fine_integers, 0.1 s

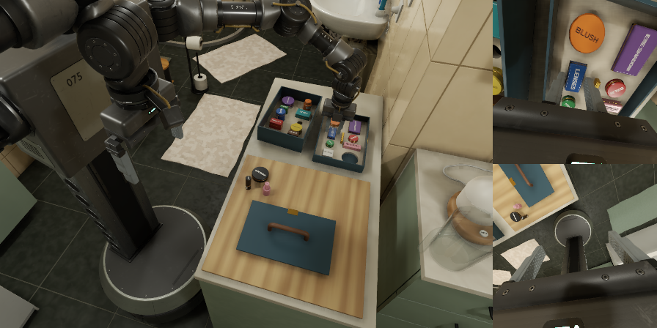R 371 -109 460, 0 0 -100, 0 -100 0, 110. L 542 567 42, 0 0 -100, 98 22 0, 33. Camera 692 -347 868, -32 56 -77, 86 51 0
37142,-10880,45960,31405,38,-10,11000,54176,56703,4224,19658,24502,16,3299

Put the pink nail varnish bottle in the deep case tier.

37110,-10899,45967,31408,43,-5,11000,54191,56715,6598,19658,24510,28,3298
